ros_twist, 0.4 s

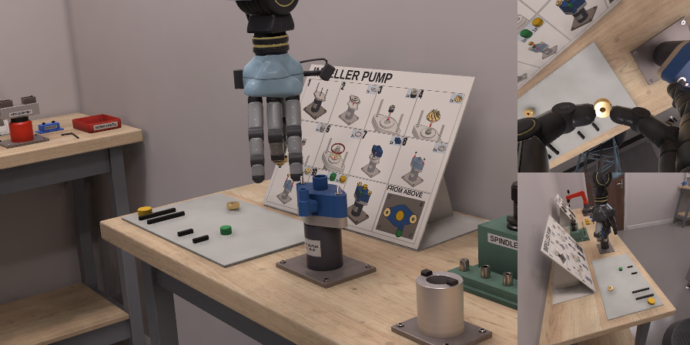R 672 -299 1005, 0 1 -100, -36 -93 0, 16, tips 0 -22 158, 30 92 177, 0 18 161, -30 95 176. Base. Camera 226 -1652 1334, 28 93 -24, 95 -31 -8

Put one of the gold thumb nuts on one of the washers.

twist: {linear: {x: -0.007, y: -0.125, z: 0.054}, angular: {x: 0.00, y: 0.00, z: 0.00}}
gripper: {position: 0.000}
thumb: {thumb_x: 0.000, thumb_y: 0.000, thumb_z: 0.002}
index: {index_x: 0.000, index_y: 0.000, index_z: 0.000}
middle: {middle_x: 0.000, middle_y: 0.000, middle_z: 0.000}
ring: {ring_x: 0.000, ring_y: 0.000, ring_z: 0.000}
cmd_vel: {linear: {x: 0.000, y: 0.000}, angular: {z: 0.000}}
